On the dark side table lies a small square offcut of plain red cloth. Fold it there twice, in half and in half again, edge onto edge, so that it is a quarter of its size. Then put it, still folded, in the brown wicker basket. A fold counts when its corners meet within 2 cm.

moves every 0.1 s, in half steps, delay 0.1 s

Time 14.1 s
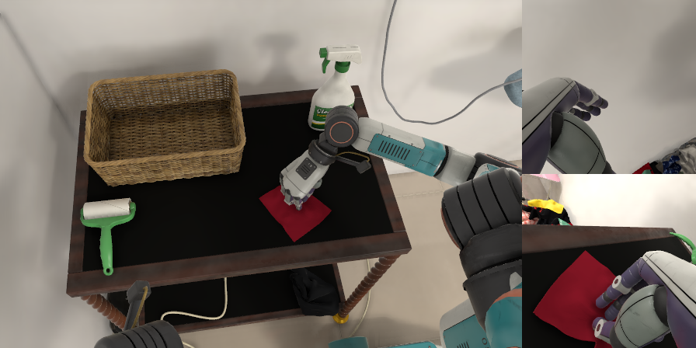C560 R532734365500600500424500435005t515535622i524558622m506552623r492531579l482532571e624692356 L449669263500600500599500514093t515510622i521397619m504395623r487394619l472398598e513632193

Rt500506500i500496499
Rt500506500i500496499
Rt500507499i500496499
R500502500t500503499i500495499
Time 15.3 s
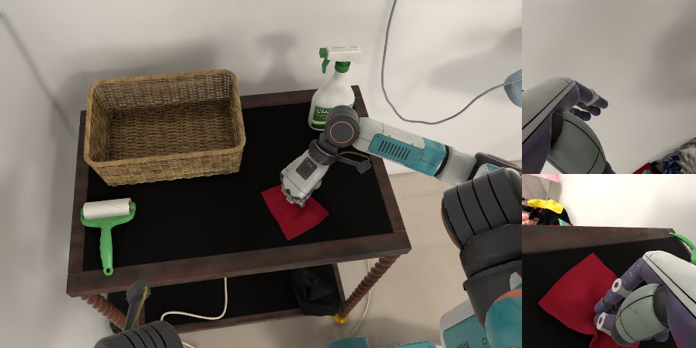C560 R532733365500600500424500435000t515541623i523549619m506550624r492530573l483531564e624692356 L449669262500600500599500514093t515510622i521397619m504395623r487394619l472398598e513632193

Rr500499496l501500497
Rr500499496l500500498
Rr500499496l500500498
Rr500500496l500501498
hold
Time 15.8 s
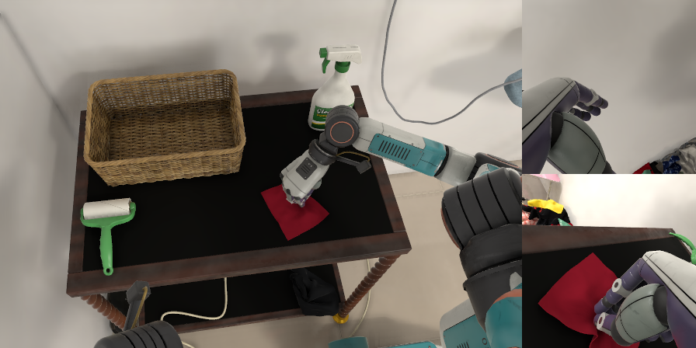C560 R532733365500600500424500435000t515541623i523549619m506550624r492528568l483530559e624692356 L449669262500600500599500514093t515510622i521397619m504395623r487394619l472398598e513632193

Rr500500497
Rr500500497
hold
Rr500501498
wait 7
Rt501510495i500501500m500496496r499500500l500500502
Rt500495499i502513503m501514502r499501504l500500506
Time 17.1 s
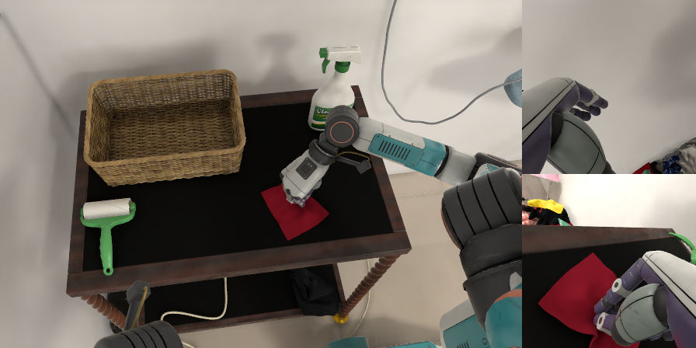C560 R532733365500600500424500435000t515541623i523549619m506550624r493529564l483531557e624692356 L449669262500600500599500514093t515510622i521397619m504395623r487394619l472398598e513632193

Rt499478500i503525504m501528501r499501506l500501510
Rt499471501i500528503m500529500r499502511l500501511
Ri499519501m499525498
Rt500489499i498510499m498518496l500501505
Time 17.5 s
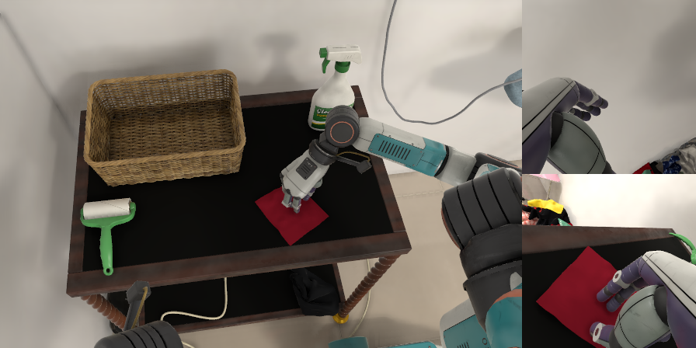C560 R532733365500600500424500435033t515523623i525572624m507571625r492530573l482531565e624692356 L449669262500600500599500514093t515510622i521397619m504395623r487394619l472398598e513632193

Rm498512497r500501502
Rt500498499m500501500l500501502
Ri500501500m501495501
Rm501494502
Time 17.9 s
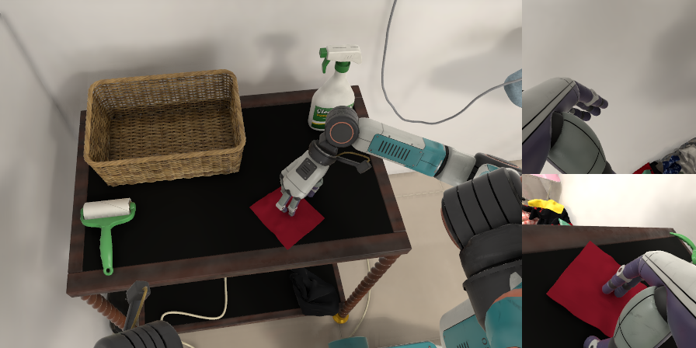C560 R532734365500600500424500435057t515513622i524582623m505588621r491532578l482532570e624692356 L449669263500600500599500514093t515510622i521397619m504395623r487394619l472398598e513632193

hold
hold
hold
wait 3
R499482498
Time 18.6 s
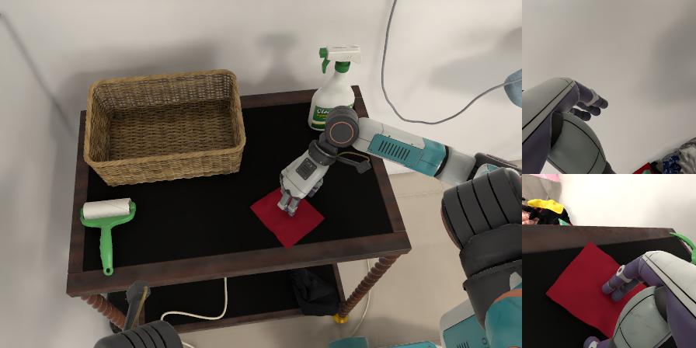C560 R532734365500600500424500435055t515512622i524582623m506583623r491532579l482532570e624692356 L449669263500600500599500514093t515510622i521397619m504395623r487394619l472398598e513632193

R496468495
R485474485500498500500
R472486475502496499500
R466496471502494499500
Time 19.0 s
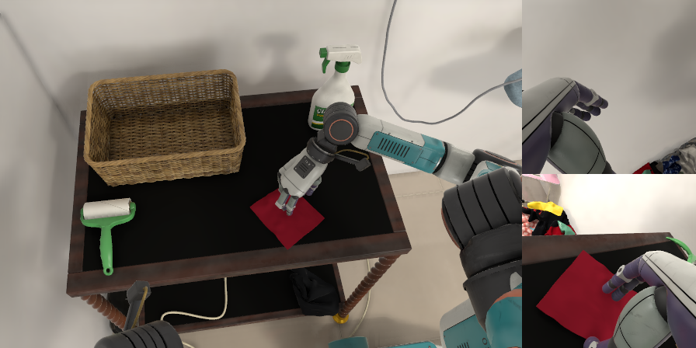C560 R530729363500600500424500435055t515512622i524582623m506583623r491532579l482532570e623691358 L449669263500600500599500514093t515510622i521397619m504395623r487394619l472398598e513632193

R471504473499494498500
R482512484
R492518492
R499520498
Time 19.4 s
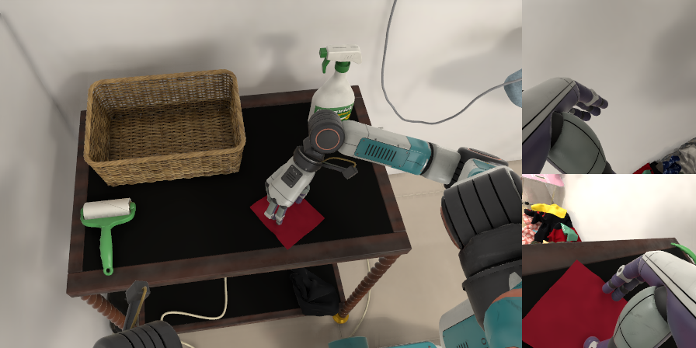C560 R524731358501600500426501432055t515512622i524582623m506583623r491532579l482532570e617693360 L449669263500600500599500514093t515510622i521397619m504395623r487394619l472398598e513632193

R502520499
R499512498
hold
Rm500501500
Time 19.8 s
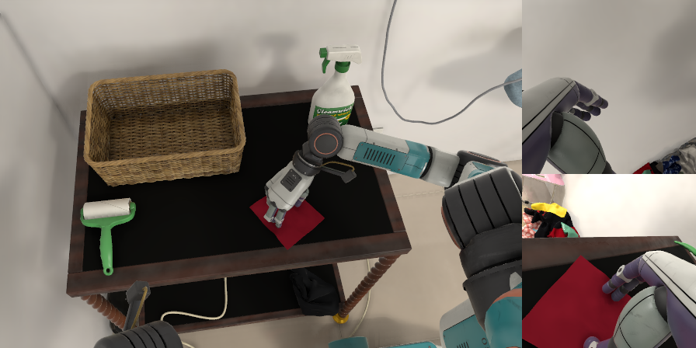C560 R524734358501600500427501432055t515512622i524582623m506581623r491532579l482532570e617693359 L449669262500600500599500514093t515510622i521397619m504395623r487394619l472398598e512632193

hold
Rt500501500i500497500m500498500
Rt500504500i500494500m500495500
Ri500494500
Rt500504500m500496500
Rt500503500
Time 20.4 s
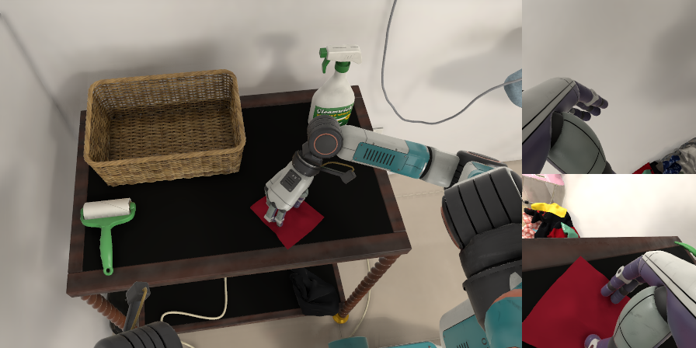C560 R524734357501600500427501432048t515515622i524577623m506578623r491532579l482532570e617694359 L449669262500600500599500514093t515510622i521397619m504395623r487394619l472398598e513632193

Rt500503500
Rt500503500
Rt500505499i500497500m500497499r500499499
Rt501518496i499490499m500490498r500499496l501499498
Rt502527492i499485498m499484496l501499496
Rt502518495i499489498m499489497r500499496l502499496
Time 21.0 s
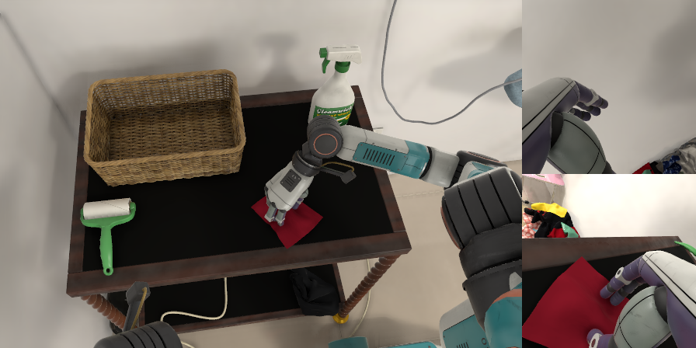C560 R524734357501600500427501432034t515523621i523572623m506573622r491531578l482532570e617694359 L449669262500600500599500514093t515510622i521397619m504395623r487394619l472398598e512632193

Rt500504500i500495500m500495500r500499496l502500496
R503500501t499494504r500499496l501500496 L501498502
Rt499492504i501501501m501501502r500499496l501499496
Rm500500501r500499496l501499496
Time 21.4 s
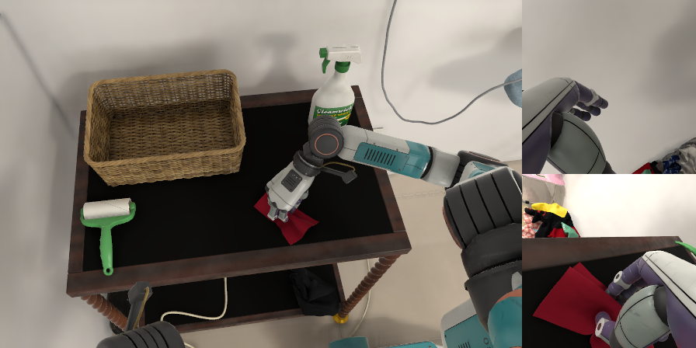C560 R524734358501600500427501432008t516539617i523562622m506562620r491530574l483531564e617694359 L449669262500600500599500515093t515510622i521397619m504395623r487394619l472398598e513632193

Ri500500501m500500501r500499496l500500498
Rt500498501m500500501l500501501
Rt500498501r500500499l500501503
R500500500m500500501r500501501l500500505
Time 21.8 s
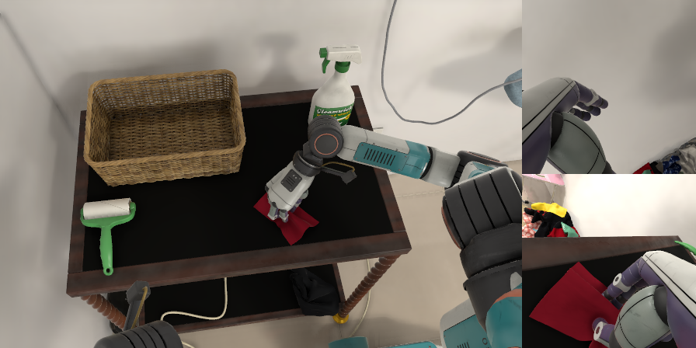C560 R524734358501600500427501432014t516533620i523562623m506562621r492529570l483531560e617694359 L449669262500600500599500514093t515510622i521397619m504395623r487394619l472398598e513632193

Rm500500501r500501502l500500505
Rr500501503l500501505
Ri501500500l500501504
Rr500500502
Rt500504499i500497499m500498499r499500500
R501500502t500509498i499495499m500495499r500499496l501500498
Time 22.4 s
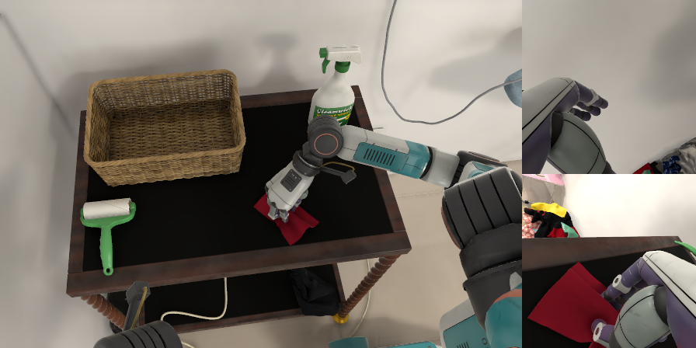C560 R524734358501600500427501432015t516532621i524562623m506561622r492530575l483531566e617693359 L449669262500600500599500514093t515510622i521397619m504395623r487394619l472398598e513632193

Rl501499496
Rm500497499r500499496
Rt500504499i500497499m500497499r500499496l501500496
Ri500497499r500499496l501500496
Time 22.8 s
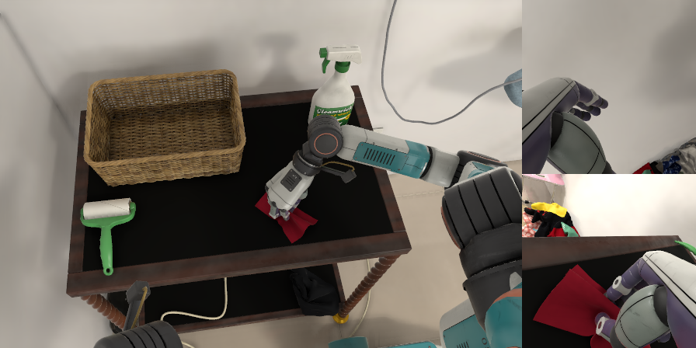C560 R524734358501600500427501432002t516540619i523557622m506557621r492530572l483531563e617693359 L449669262500600500599500514093t515510622i521397619m504395623r487394619l472398598e513632193

Rt500503499i500497499m500497500r500499496
Rr500499496l500500497
Rr500500496
hold
Rr500500497
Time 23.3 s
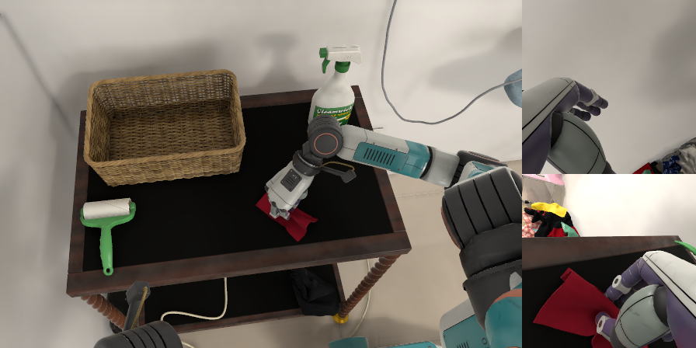C560 R524734358501600500427501432000t515540619i523555621m506555622r492528566l483531557e617693359 L449669262500600500599500514093t515510622i521397619m504395623r487394619l472398598e513632193

Rr500500497
hold
Rr500501498
hold
R499488498507500495500l501500500
R497472497515500485500
R496464500522502475500
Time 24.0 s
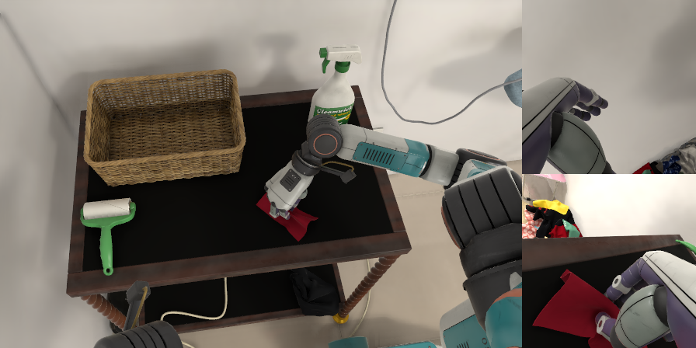C560 R524732358504600504427505432000t516540619i523555621m506555622r492529564l483531557e617693360 L449669262500600500599500514093t515510622i521397619m504395623r487394619l472398598e513632193

R497466503525506467500e447474554
R497474503525510463500e436474552
R495484504525512463500e428474549
R496490506525514463500e423468549
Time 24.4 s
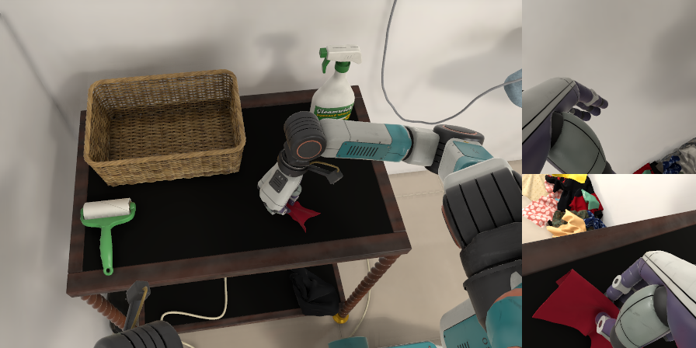C560 R524726359529593521428536440000t515540619i523555621m506555622r492529564l483531556e606687371 L449669262500600500599500514093t515510622i521397619m504395623r487394619l472398598e513632193

R496492506525516463500e420448557
R494492507525516463500e413424565
R495494509524514461500e406412559
R497494508523514464500e404412544
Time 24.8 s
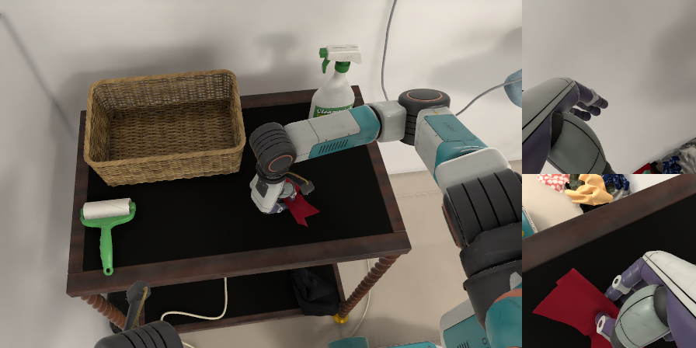C560 R524724361558575533438566458000t515540619i523555621m506555622r492529564l483531556e588676384 L449669262500600500599500514093t515510622i521397619m504395623r487394619l472398598e513632193

R498494510523516464500e409426527
R500494509521514469500e427458508
R500496509516510478500e453488497
R502500504508506488500e476502495
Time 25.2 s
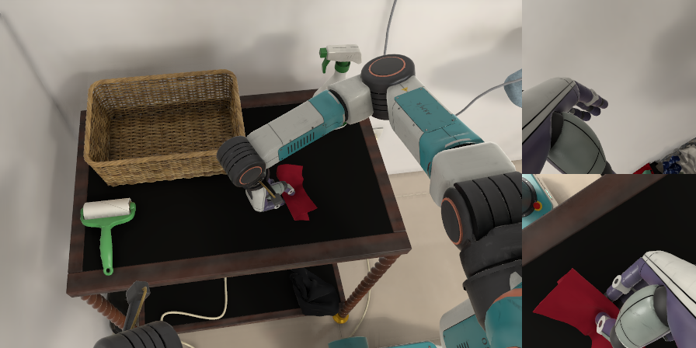C560 R524721363578551537454586478000t515540619i523555621m506555622r492529564l483531556e568661390 L449669262500600500599500514093t515510622i521397619m504395623r487394619l472398598e513632193

R502500499502502495500
R502498499
hold
hold
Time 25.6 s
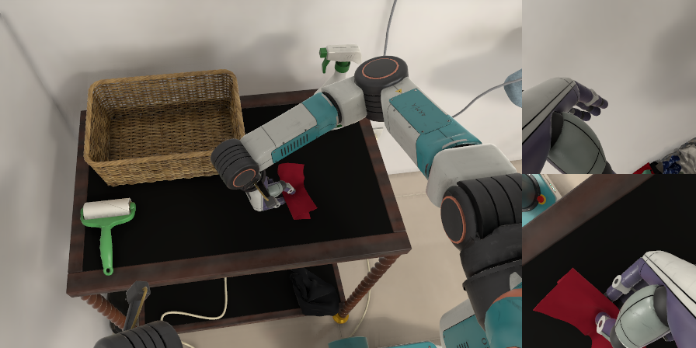C560 R524721364581547537458588481000t515540619i523555621m506555621r492529564l483531556e565661389 L449669262500600500599500514093t515510622i521397619m504395623r487394619l472398598e513632193

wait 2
R491516495e490510493
R483530490499500503500e483514490
R474532490495500513500e490510493
R473528488490500522500e507500501
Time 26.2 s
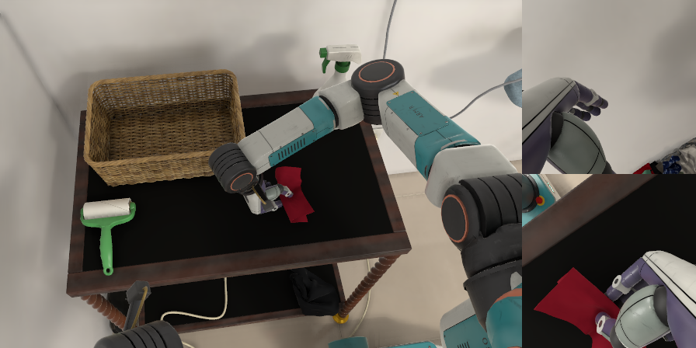C560 R523724363580547537457588480000t515540619i523555621m506555621r492529564l483531556e563663388 L449669262500600500599500514093t515510622i521397619m504395623r487394619l472398598e513632193

R477522488486500532500
R481516491484500538500e537466521
R486510493484500538500e545460522
R493506494483500536500e555476515
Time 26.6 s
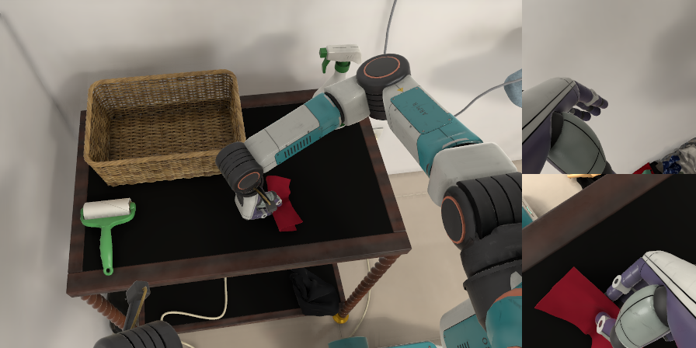C560 R516731360567567531439574472000t515540619i523555621m506555622r492529564l483531556e568660390 L449669262500600500599500514093t515510622i521397619m504395623r487394619l472398598e513632193

R498502496483500536500e580516502
R504500500482500539500e604548487
R506498504481500541500
R507498506481500541500
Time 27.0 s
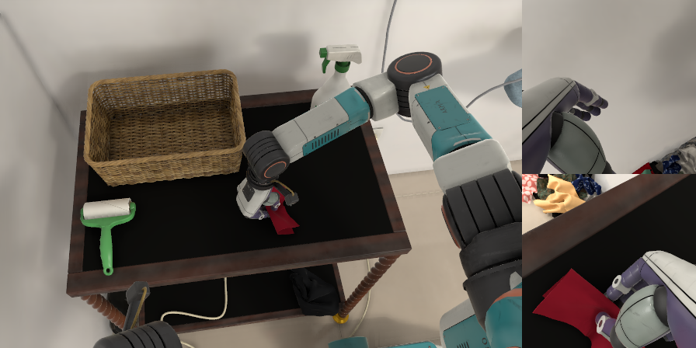C560 R514732359549585522423553464000t515540619i523555621m506555622r492529564l483531556e585662391 L449669262500600500599500514093t515510622i521397619m504395623r487394619l472398598e513632193

R508500503483500540500
R508502503483500540500
R506502504484500538500
R505502502487502530500
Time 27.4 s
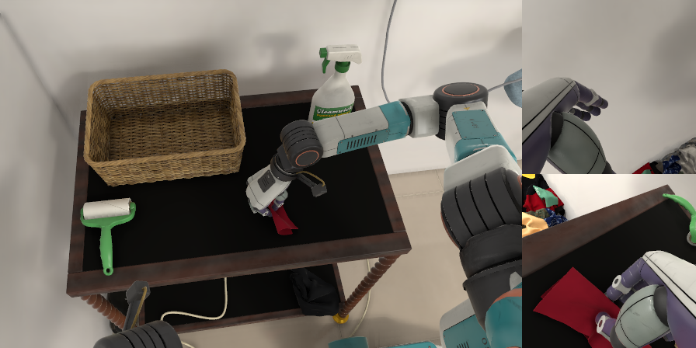C560 R515733359515599507411517458000t515541619i523555621m506555622r492529564l483531556e607672382 L449669262500600500599500514093t515510622i521397619m504395623r487394619l472398598e513632193

R503502501491502519500
hold
hold
hold
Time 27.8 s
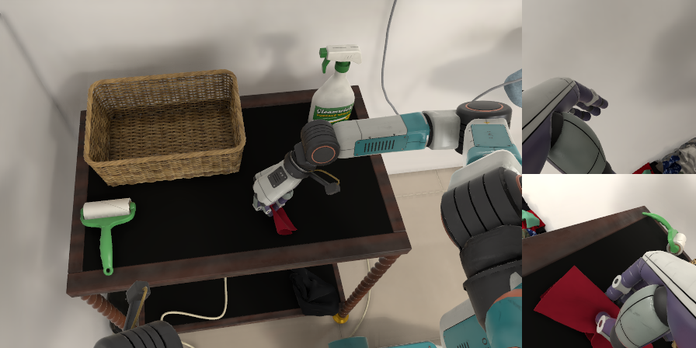C560 R515733359500600500409500459000t515541619i523555621m506555622r492529564l483531556e616675377 L449669262500600500599500514093t515510622i521397619m504395623r487394619l472398598e513632193

R499498498496500511500t500501500i499500500m500500499r499500500l500500502
R499496498491500519500t500494501i500506501m500506500r499500506l500500505
R497496497490500522500t500487503i501513502m500513502l500501511
R492496497490500522500t500485503i501514502m500514502r499502511l500501508
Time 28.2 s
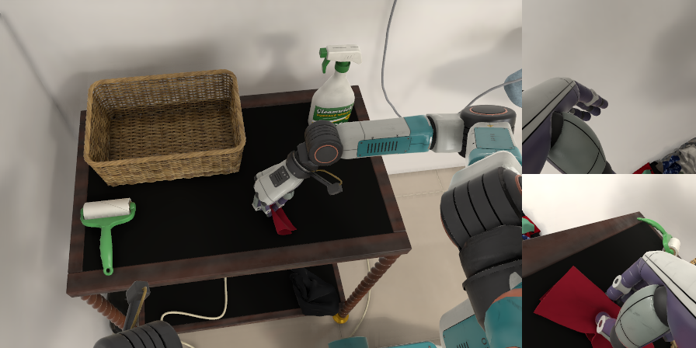C560 R514733359493600497409492459002t515540619i523556621m506556621r492529566l483531558e619676374 L449669262500600500599500514093t515510622i521397619m504395623r487394619l472398598e513632193

R492498497490500522500
R497498497489500525500i500504500r500502505l500501502
R502496499489500525500l500501505
R503498501490500522500t500499500
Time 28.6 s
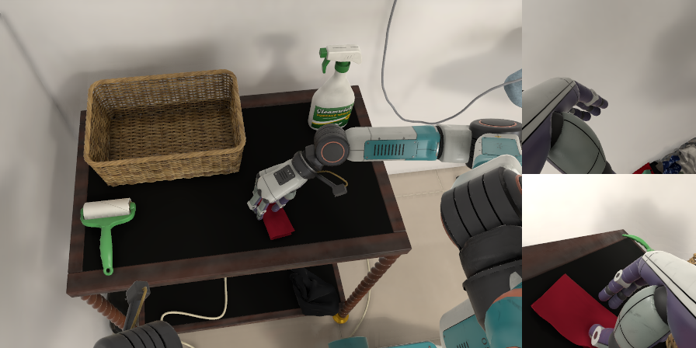C560 R512732358475596489413473460029t515526622i524570623m506570623r491531576l482532566e624680369 L449669262500600500599500514093t515510622i521397619m504395623r487394619l472398598e513632193

R503500501495500513500r500500501
Rt500499500
hold
hold
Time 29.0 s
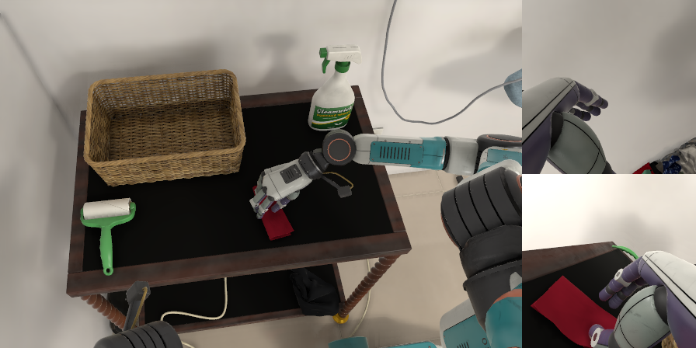C560 R512731358466593485416462461030t515526622i524570623m506570623r491531579l482532570e626683363 L449669262500600500599500514093t515510622i521397619m504395623r487394619l472398598e513632193

R503500501t499501500i500499500m500498500
R505502502t500504500i500495500m500494500
R507504501499500498500t500504500
R505502502500500496500t500501500m500499500
R503502501502500495500t500506498i500497499m500496498r500500498l500500499
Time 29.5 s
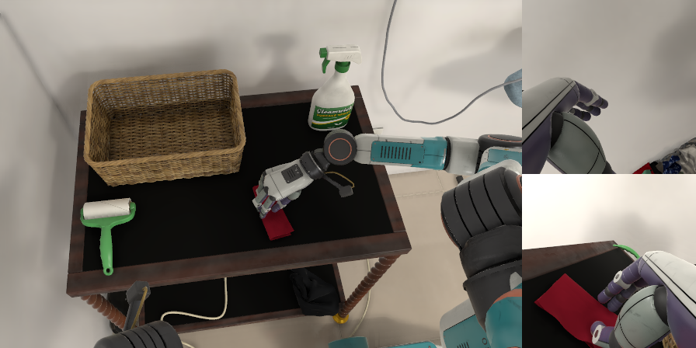C560 R513732358467593484415463461020t515530622i524566623m506565623r491531579l482532570e627683363 L449669262500600500599500514093t515510622i521397619m504395623r487394619l472398598e513632193

Rt500499500i500499500m500499500r500500499l500500501
Rt500501500i500499500m500498500l500500501
Rt501506499i499496500m500497499r500499497l501500499
Rt501514495i499492498m499492497r500499496l501499496
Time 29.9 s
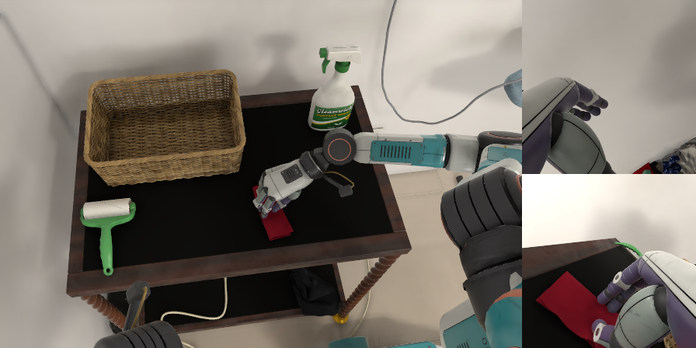C560 R514732359468594485415465461017t515532621i524564623m506563623r491531578l482532570e627682364 L449669262500600500599500514093t515510622i521397619m504395623r487394619l472398598e513632193

Rt501512496r500499496l502499496
Rt499493503i501504501m500504502r500500502l500501502
Rl500501502
Rl500501502
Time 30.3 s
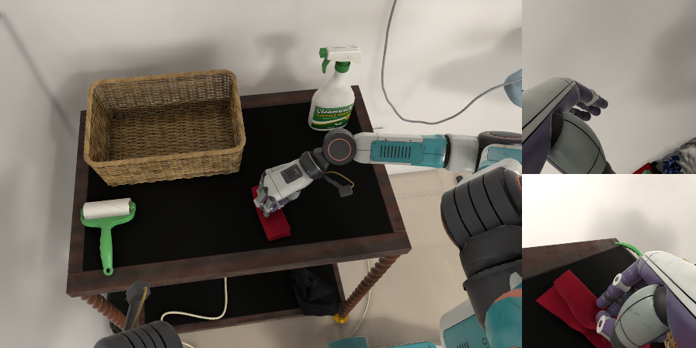C560 R514732359468594485415465461008t515538620i523561622m506560622r492531577l482532568e627682364 L449669262500600500599500514093t515510622i521397619m504395623r487394619l472398598e513632193

Rt500496501l500501502
Rt500497500m500501500
Rt500497500l500500502
Rt500497500
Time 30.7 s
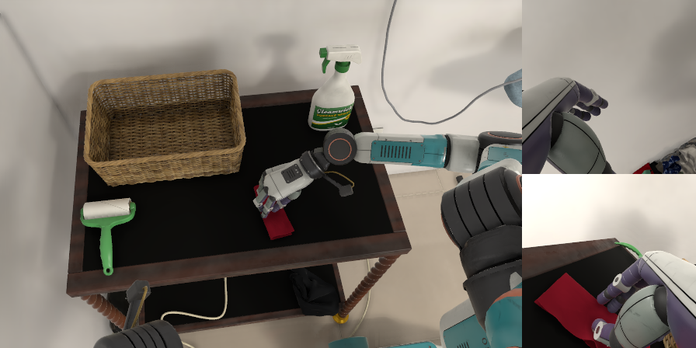C560 R514732359468594485415465461017t515532622i524564623m506564623r492531578l482533570e627682364 L449669263500600500599500514093t515510622i521397619m504395623r487394619l472398598e512632193

hold
R497500499503500497500
R495502498507500486500t500498501
R494504496510500478500
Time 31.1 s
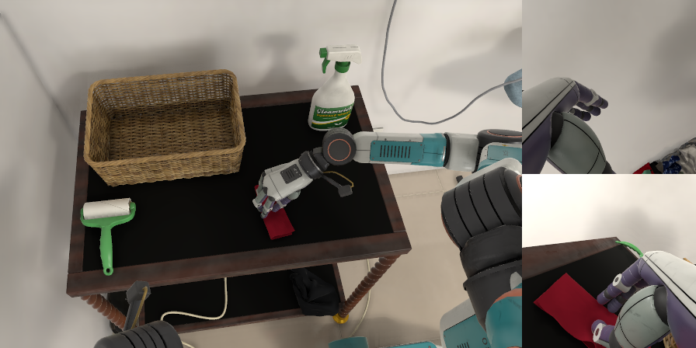C560 R513732359471595487414468461018t515531621i524564623m506564623r492531579l482532570e626682365 L449669262500600500599500514093t515510622i521397619m504395623r487394619l472398598e513632193

R494506496511500475500
R497508497509500476500 L501500502
R497510497508500479500
R497510497508500483500e473488523
